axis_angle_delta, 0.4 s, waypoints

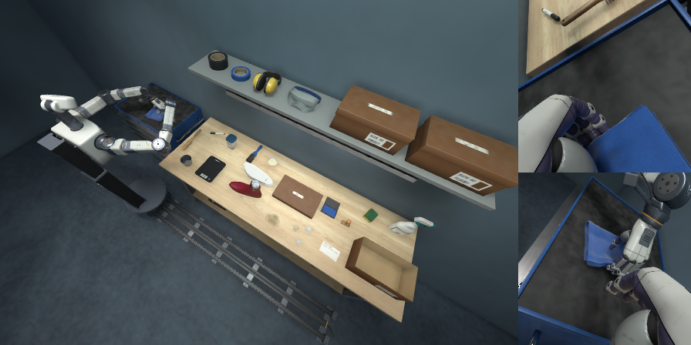R 523 -312 213, 0 0 -100, 25 97 0, 96, tips 15 -12 123, 21 103 125, 4 106 125, -12 107 122, -27 102 104. L 602 -79 101, -4 24 -97, -16 96 24, 51, tips 15 -14 125, 21 -79 125, 4 -79 125, -12 -80 122, -28 -82 109. Base. Camera -183 -1455 1342, 46 20 -87, 46 -88 5

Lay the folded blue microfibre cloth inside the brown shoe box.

right position: 0.0 -0.1 0.0; thumb: 0.0 0.0 0.0; index: 0.0 0.4 -0.2; middle: 0.0 0.0 0.0; ring: 0.0 0.0 0.0; little: 0.0 0.3 -0.2
left position: -0.1 -2.8 1.2; rotation: -0.99 -0.17 0.00 4.3; gripper: 5.1; thumb: 0.0 0.0 0.0; index: 0.0 0.0 0.0; middle: 0.0 0.0 0.0; ring: 0.0 0.0 0.0; little: 0.0 0.0 0.0
base: 0.0 0.1 0.0
